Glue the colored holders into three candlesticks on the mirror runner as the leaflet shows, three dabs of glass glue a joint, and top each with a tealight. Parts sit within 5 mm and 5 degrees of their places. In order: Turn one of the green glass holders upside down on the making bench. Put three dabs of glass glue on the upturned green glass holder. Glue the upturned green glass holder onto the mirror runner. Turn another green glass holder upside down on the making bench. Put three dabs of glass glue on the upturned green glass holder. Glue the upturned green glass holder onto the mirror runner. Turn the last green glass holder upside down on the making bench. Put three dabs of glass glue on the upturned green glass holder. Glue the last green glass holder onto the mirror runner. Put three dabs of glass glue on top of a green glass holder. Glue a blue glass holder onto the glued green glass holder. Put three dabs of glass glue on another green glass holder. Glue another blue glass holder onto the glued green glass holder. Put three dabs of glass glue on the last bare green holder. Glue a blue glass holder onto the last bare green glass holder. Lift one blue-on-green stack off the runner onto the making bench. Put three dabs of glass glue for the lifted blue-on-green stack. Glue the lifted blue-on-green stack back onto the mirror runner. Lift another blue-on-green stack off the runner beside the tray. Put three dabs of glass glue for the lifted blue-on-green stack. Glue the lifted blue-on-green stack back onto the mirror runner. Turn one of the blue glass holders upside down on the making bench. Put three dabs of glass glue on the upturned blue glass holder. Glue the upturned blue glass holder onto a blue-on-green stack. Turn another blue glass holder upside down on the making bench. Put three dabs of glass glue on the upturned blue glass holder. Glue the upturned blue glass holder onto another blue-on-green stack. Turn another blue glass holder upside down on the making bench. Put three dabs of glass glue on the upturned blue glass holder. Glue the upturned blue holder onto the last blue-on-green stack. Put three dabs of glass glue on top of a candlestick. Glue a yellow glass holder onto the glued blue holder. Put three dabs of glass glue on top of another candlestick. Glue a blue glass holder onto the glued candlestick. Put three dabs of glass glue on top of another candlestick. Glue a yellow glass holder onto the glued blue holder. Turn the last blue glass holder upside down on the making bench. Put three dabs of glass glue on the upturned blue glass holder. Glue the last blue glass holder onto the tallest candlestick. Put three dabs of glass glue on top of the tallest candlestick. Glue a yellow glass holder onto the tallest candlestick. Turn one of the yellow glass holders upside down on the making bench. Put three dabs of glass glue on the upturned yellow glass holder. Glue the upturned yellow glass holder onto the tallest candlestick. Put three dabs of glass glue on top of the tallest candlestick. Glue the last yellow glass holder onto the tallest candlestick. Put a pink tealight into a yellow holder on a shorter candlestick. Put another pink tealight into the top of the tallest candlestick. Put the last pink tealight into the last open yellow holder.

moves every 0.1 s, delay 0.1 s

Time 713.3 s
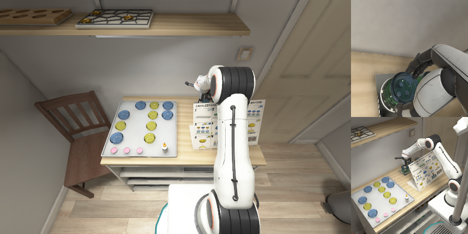C549 R555685449500600500559500581078t521518677i534618678m509617678r485560580l469559572e540559336 E500550

R500501499
R500501499
hold
R500498499
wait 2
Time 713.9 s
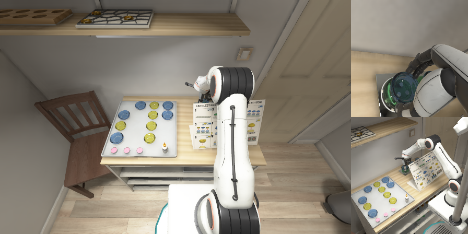C549 R555686449500600500559500581078t521518676i534618678m509617678r485560580l469559572e540560336 E500550

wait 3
R500499499500502500500
R500499499501504500500
R500499499501505500500
R500500498500506500500
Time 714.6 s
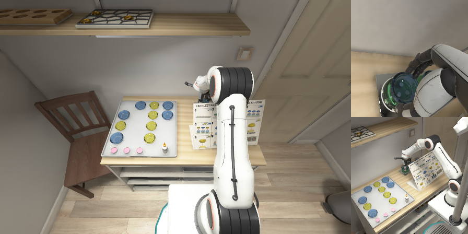C549 R555686449500600500561500579078t520518676i534618678m509617678r485560580l469559572e539560336 E500550

R500500498500507500500
R500501498500507500500
R500501499500505500500
R500501499500504500500t505518499i499491500
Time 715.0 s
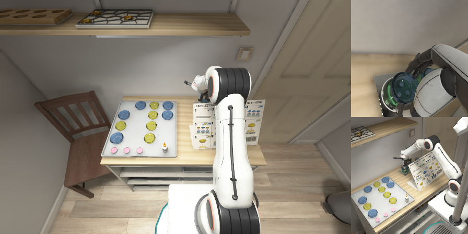C549 R555686449500600500568500573078t519518676i534618678m509617678r485560580l469559572e538561337 E500550

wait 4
Rt506518498
hold
hold
hold
Rt507518499
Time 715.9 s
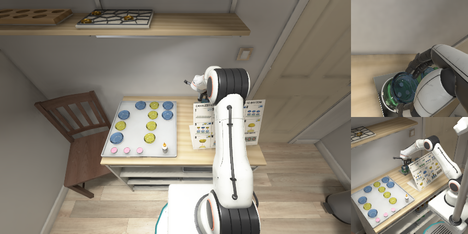C549 R555686449500600501570500572078t520518676i534618678m509617678r485560580l469559572e538562338 E500550

hold
hold
R500498499500500500500
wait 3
R500498499500500500500
